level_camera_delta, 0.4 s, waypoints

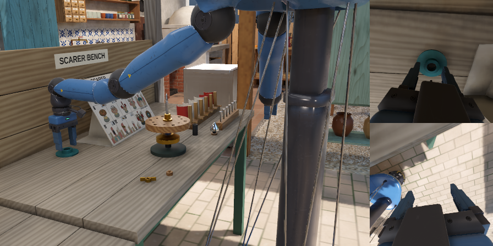R 453 458 1742, 0 100 0, 56 0 83, 94. L -466 427 1221, 0 100 0, 52 0 86, 56. Base. Camera 464, 0 27 96, 100 2 0

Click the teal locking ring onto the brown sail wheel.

R500500500 L499510501500500500500 B500500500
